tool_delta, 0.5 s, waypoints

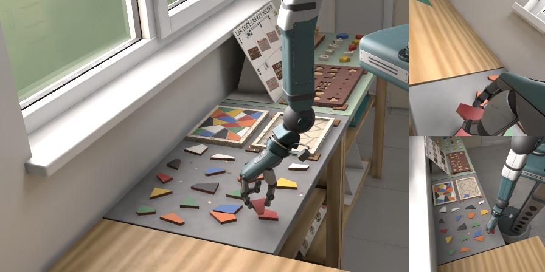R 71 809 1250, 2 100 -9, -100 2 -6, 15, tips 15 26 124, 15 68 125, 7 44 69. Base. Camera 866, -4 44 90, 100 8 0

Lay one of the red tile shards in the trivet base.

R334417477496500545485t501504499i500496499m500500500
